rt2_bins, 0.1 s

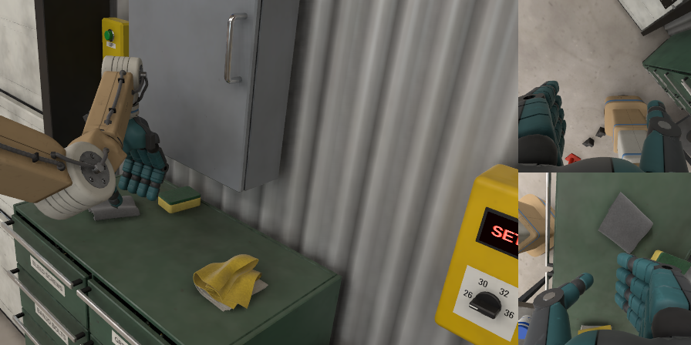R 575 -465 107, 2 -2 -100, 84 -54 3, 42, tips 0 -35 180, 43 33 184, 14 33 184, -14 33 184, -43 33 184. L 655 242 -13, 0 0 -100, 0 -100 0, 156, tips 0 97 180, 43 -93 183, 14 -93 183, -14 -93 183, -43 -93 183. Camera -474 -667 634, 91 -8 -40, -4 -99 9

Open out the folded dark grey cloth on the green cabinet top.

0 135 132 125 129 127 115 192 128 125 130 128 129 129 128 129 129 128 129 129 128 129 129 128 128 128 128 128 128 0 128 128 128 128 128 128 128 128 128 128 128 128 128 128 128
